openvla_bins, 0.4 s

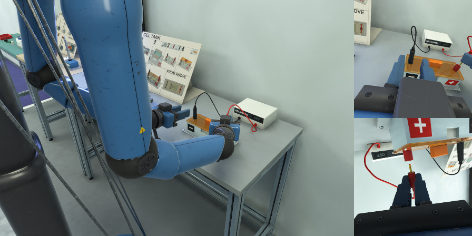R 178 8 938, 25 -32 91, -97 -11 22, 13. L 21 -25 993, 69 -20 69, 71 35 -61, 34. Base. Camera 619, -3 -85 -52

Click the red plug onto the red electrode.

128 130 131 130 130 129 1 128 128 128 128 128 128 92 128 128 128
